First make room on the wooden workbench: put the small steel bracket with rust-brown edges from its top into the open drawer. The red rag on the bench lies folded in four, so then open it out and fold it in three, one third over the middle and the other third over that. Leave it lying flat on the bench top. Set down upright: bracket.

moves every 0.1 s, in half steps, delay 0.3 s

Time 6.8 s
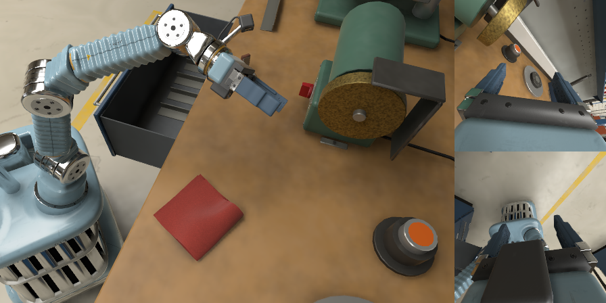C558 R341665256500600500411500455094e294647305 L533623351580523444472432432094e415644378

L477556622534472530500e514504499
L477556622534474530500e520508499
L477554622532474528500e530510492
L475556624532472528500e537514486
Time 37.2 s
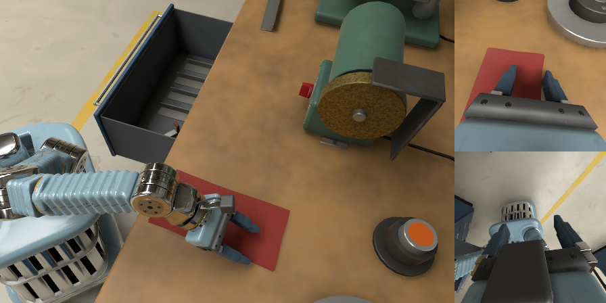C558 R341665256500600500411500455094e293647305 L523673303575563479466509406056e404663326

L503476514510500497496
L501472510525500490500
L500470504543500483487
L496476492565500476500
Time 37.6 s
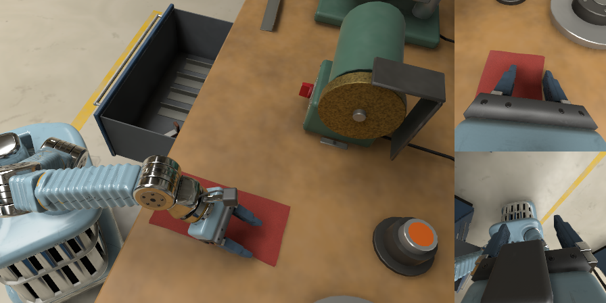C558 R341665256500600500411500455094e293647305 L524671305575563480466511407056e406662328

L493486484573500474484
L493506484553500481500
L498520494523500491473
L498522494502500498500
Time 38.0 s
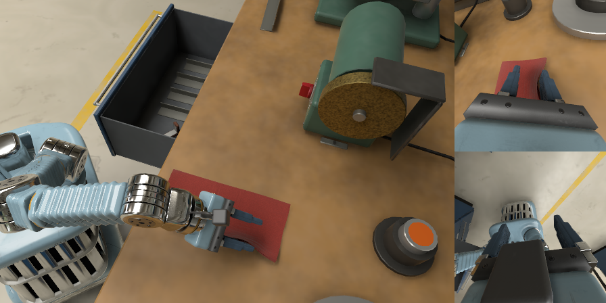C558 R341665256500600500411500455094e293647305 L524666305583556501469546417035e406667322

L493516486494500502500
L493508488
L496508492
hold
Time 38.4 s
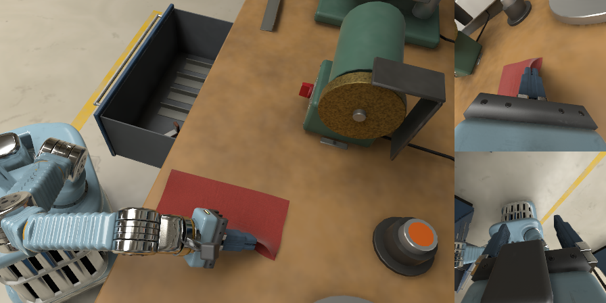C558 R341665256500600500411500455094e293647305 L523670303586550509473561425002e402674315

hold
L500504498
hold
L502500504473500512500
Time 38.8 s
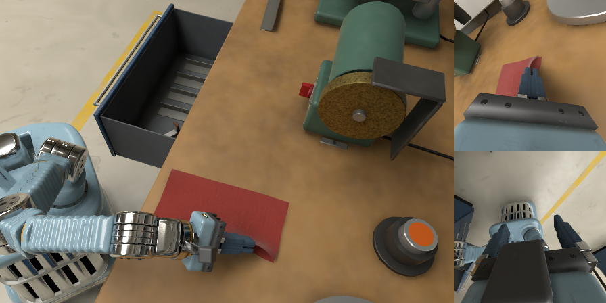C558 R341665256500600500410500455094e293647305 L523670302586549509473561425003e402675314

L505494516435500526500
L508488528406502536500
L510484533392502541500
L512474537390502541500
L513458541394502538500
